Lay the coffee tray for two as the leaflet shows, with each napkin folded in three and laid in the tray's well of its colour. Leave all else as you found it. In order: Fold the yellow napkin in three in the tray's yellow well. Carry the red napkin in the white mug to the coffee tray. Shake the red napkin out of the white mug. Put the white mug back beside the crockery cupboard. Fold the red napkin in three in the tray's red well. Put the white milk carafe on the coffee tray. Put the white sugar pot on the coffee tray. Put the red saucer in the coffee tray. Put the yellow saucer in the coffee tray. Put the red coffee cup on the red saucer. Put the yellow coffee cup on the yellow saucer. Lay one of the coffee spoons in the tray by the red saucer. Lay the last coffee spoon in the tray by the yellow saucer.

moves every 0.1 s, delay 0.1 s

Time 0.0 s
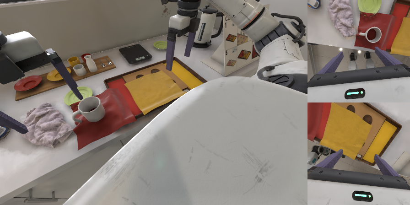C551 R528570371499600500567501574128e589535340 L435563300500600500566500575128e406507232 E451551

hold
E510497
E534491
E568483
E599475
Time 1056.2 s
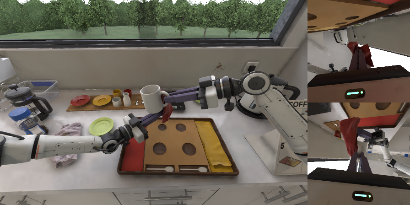C539 R514573339415543530466498406014e610582268 L513601352580494560440499580002e403565279 E497539

R501491498
R501490498
hold
hold
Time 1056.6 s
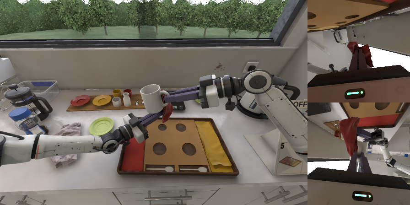C539 R514572339415544530466498406014e610581269 L513600352580493560440499580002e403565279 E497539

hold
hold
R501491499
R501490498
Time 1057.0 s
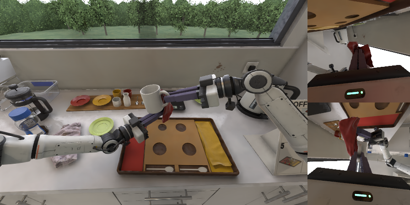C539 R514572339415544530466498406014e610581269 L513600352580493560440499580002e403565279 E497539

R500489498
R500488498
R500487498
R501488498
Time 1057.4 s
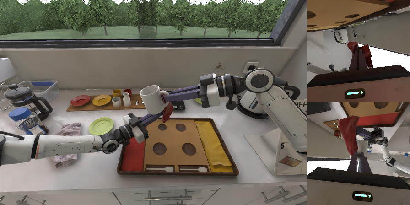C539 R514570338415544530466498406013e611581269 L513600352580493560440499580002e403565279 E497539

hold
hold
hold
hold
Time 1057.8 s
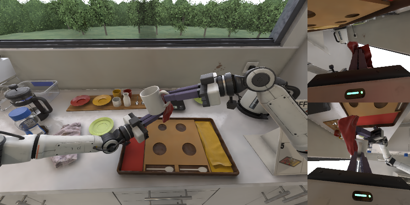C539 R514570338415544530466498406014e611580269 L513600352580493560440499580002e403565279 E497539

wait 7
R502490499
R503488499
R503487499
R503487499
R503487499
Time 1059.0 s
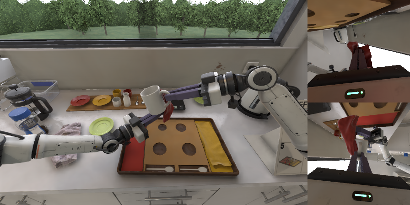C539 R514569338415544529466497406014e611580269 L514599352580492560440499580002e403565279 E497539

R504486499503500503500
hold
R502487499
hold
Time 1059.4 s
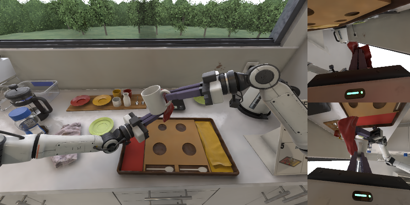C539 R515568337415545529466497406014e611579269 L514599352580492559440499580002e403565279 E497539

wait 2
R503487500
R503485499
R504484499
R504483499
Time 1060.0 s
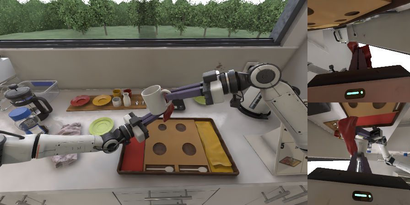C539 R516568337415545529466497406014e612579269 L514598352580492559440499580002e403565279 E497539

R504483499
R504482500
R504483500
hold
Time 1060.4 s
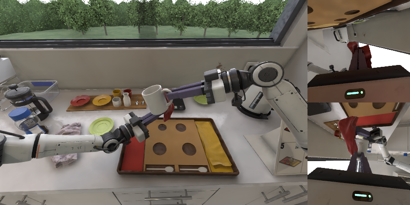C539 R516567337415544529466497406013e612578269 L514598352580491559440498580002e403565279 E497539

hold
hold
R503484499
R505483499
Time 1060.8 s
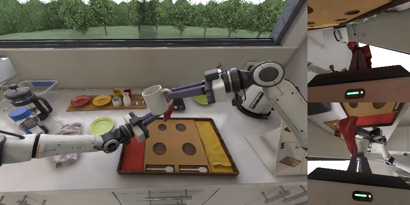C539 R516567337415545529466497406014e612578269 L514598352580491559440498580002e403565279 E497539

R505482498
R504482498
R504482499
R504486498
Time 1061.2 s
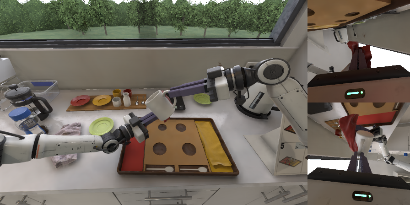C539 R518563337415544530466499406014e613577269 L513601352580494560440499580002e403565279 E497539

hold
hold
hold
hold
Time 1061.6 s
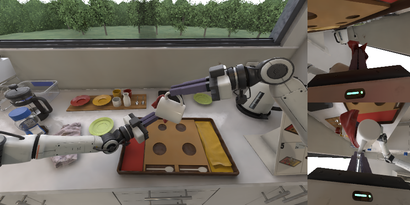C539 R518562337415542530466499406014e613577269 L514600352580494560440499580002e403565279 E497539

hold
hold
hold
hold
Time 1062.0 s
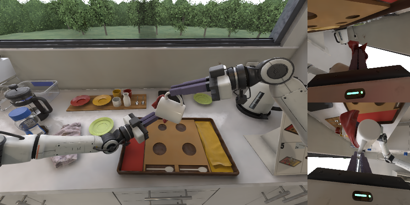C539 R518562337415542530466499406014e613577269 L514600352580494560440499580002e403565279 E497539

hold
hold
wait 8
L497510504498499501500
L498510507499499501500
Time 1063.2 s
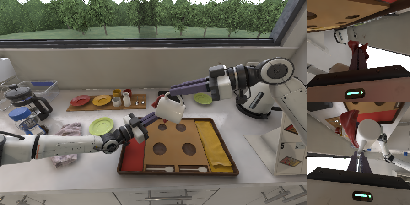C539 R518562337415542530466499406014e613577269 L514600352580494560440499580002e404566279 E497539

L499509510500499500500
L500509512500499499500
L499509511499499499500
L498510509499499500500
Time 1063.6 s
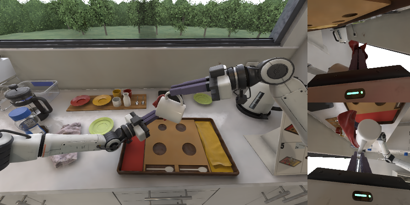C539 R518562337415542531466499406014e613577269 L515599356580488559441499580002e408567281 E497539

hold
L496511504497498502500
hold
hold
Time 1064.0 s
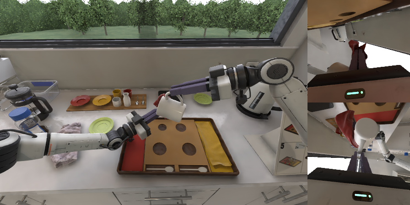C539 R518562337415542531466499406014e613577269 L516599357580487559440499580002e408567281 E497539

hold
L496511505498499501500
L497509508499499500500
L499508512499498500500
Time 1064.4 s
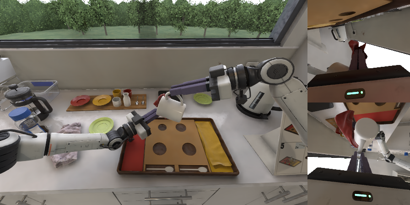C539 R518562337415542531466499406014e613577269 L516599357580485559441499580002e410568281 E497539

L499507514499498499500
L498507513499499499500
R501494497 L498509510499499500500
L497510508
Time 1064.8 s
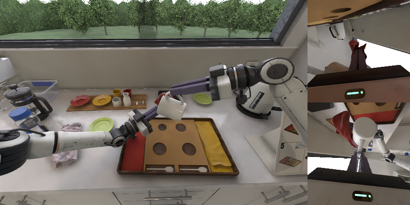C539 R518562337415542531465499406014e613577269 L517597361579480558441499581002e414569283 E497539

hold
hold
hold
L496510507497498502500
L497508509498498501500
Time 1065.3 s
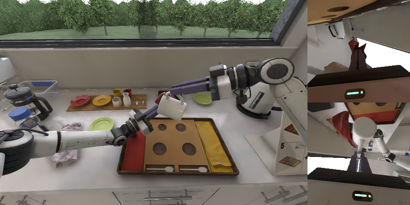C539 R518562338415542532465500406014e613577269 L518597362579479558441499581002e415569283 E497539

L498506512499498500500
L499505514500498499500
L499506514499498499500
L498507512498498500500
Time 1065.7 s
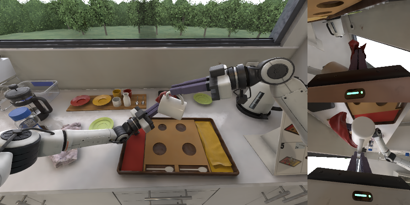C539 R519562338415542532464500407014e613577269 L519594365578474557441498581002e419570284 E497539

hold
hold
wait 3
L495509507
L495507508497498502500
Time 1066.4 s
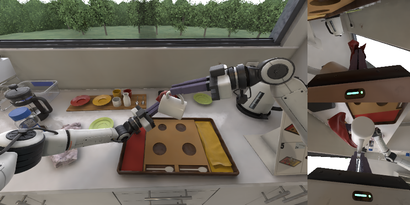C539 R519562338415542533464500407014e613577269 L519594366578473556441498581002e420570285 E497539

L496504509497498501500
L496501509
L497498510498498501500
L497497510499498500500
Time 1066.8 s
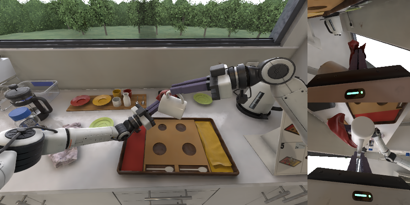C539 R518562338415542533464501407014e613577269 L519591367578472556441498581002e420569285 E497539

L498496509
L498494509498498500500
L498494509
L498495508499498500500
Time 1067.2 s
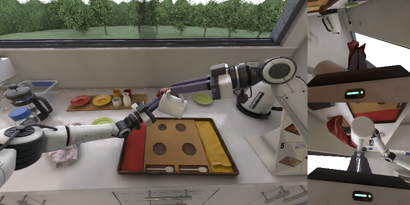C539 R518561338415541533465501406014e614577268 L520587369577471557441499580002e420568286 E497539

L498497507
L498499506499499500500
hold
hold
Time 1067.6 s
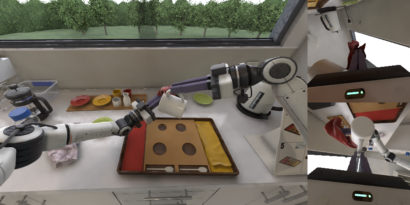C539 R518560338415541533465501406014e614577268 L520585370577469556441499580002e421567286 E497539

hold
L498501505
L498498505499499499500
L498494505500499498500
L498491504501498497500
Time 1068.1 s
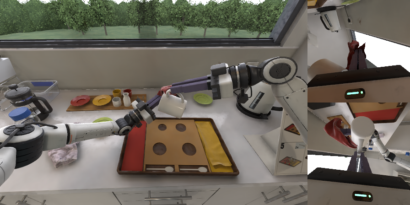C539 R518560338415540532465501406013e614577268 L520584370577468556441499581002e421567286 E497539

L498488504502498497500
L499488503502499496500
L499487503502500496500
L499487503502500496500
